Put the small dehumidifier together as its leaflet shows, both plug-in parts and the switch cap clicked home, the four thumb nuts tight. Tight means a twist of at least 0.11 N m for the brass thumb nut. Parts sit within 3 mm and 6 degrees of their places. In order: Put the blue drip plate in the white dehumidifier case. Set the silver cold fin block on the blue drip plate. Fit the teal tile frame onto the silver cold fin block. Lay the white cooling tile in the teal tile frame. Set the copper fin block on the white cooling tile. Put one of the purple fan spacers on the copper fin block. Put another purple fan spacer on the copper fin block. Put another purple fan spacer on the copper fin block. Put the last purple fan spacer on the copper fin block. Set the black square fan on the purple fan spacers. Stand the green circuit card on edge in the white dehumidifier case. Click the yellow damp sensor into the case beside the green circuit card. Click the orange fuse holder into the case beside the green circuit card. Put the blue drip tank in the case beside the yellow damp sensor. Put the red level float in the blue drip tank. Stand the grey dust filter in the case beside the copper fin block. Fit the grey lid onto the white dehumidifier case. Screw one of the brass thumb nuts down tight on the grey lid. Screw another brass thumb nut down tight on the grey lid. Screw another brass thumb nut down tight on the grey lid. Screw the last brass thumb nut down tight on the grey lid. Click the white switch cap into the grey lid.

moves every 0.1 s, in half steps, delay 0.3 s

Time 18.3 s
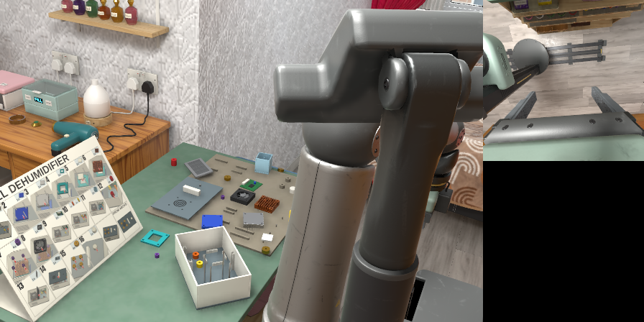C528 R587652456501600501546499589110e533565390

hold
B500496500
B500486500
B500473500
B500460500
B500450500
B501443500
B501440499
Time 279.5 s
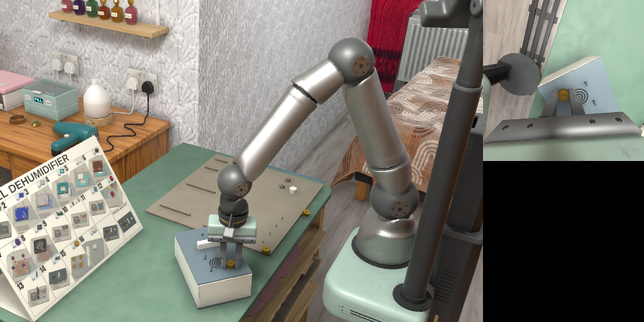C528 R501709502498600500400498509022e561588529

R502498502500602498500
R500500500500602500500
R500500500500604500500
R500500500500602500500
R500498500502602500500
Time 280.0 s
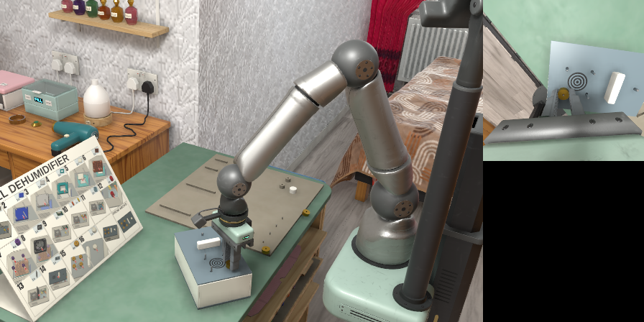C528 R501709502500600501453499588021e562588524

R498498500502602500490
R498498500500602500500
R500498502500602500500
R500498502500602500500e508500475
R500498502500602500500
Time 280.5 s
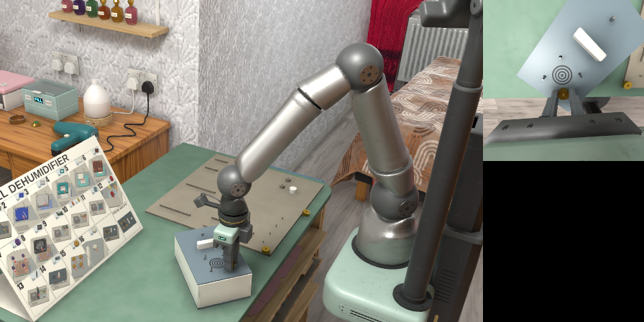C528 R501709503501600501548498588021e563588519

R500500502502602500500
R500498502502602500500
R500498502500602500500
R500498502500602500500
R500498502502602500500
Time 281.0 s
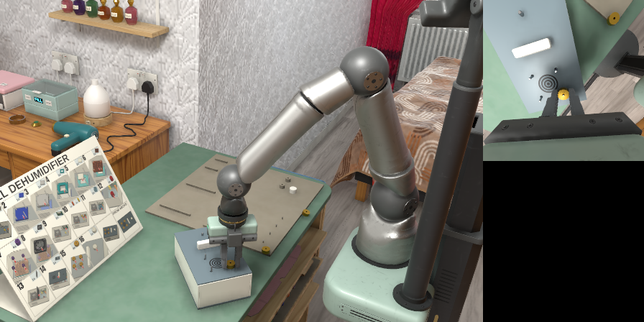C528 R501709503502600500600498509021e565588513

R502498502502602500500
R502498502500596500500
R502498502500560500500
hold
hold
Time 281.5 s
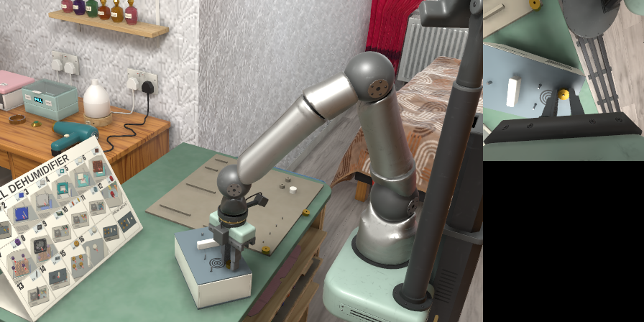C528 R502709503501600499563498423021e567589507

hold
R502498500500530498500
R502498500500554498500
R502498500500538500500
R500498500500514500500
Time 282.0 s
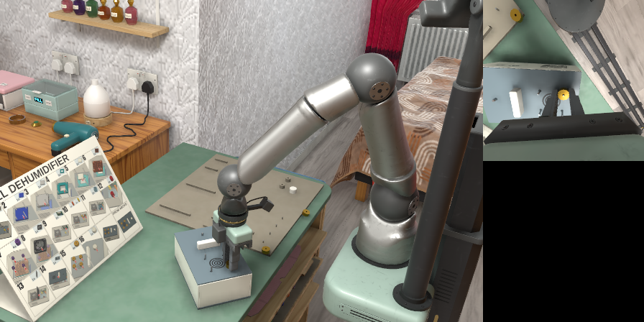C528 R502709503500600498547498412021e567589505

R500500500500504500500
hold
hold
R500500500500500500514
R500500500500500500508
hold
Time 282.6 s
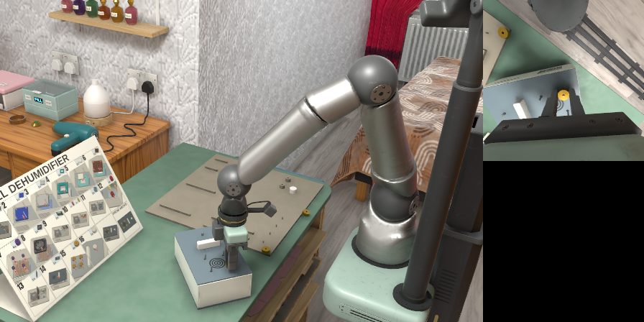C528 R502709503500600498525498403022e567590503

hold
hold
hold
R500478502500496500500
R499458510500488500500
R498458540500464500500
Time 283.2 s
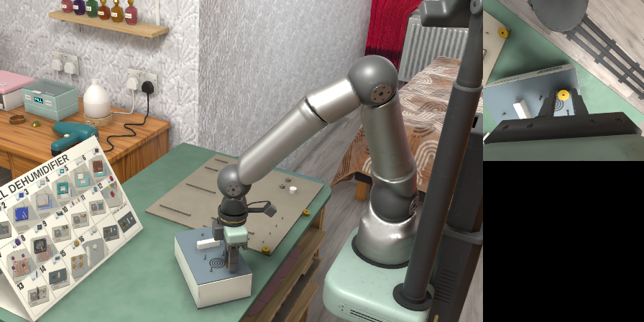C528 R502709503500600498525498403030e567590503

R495470574500440500509
R494486596500428500500
R494498604500424500500
R492506608500422500500
R491510610500422500500
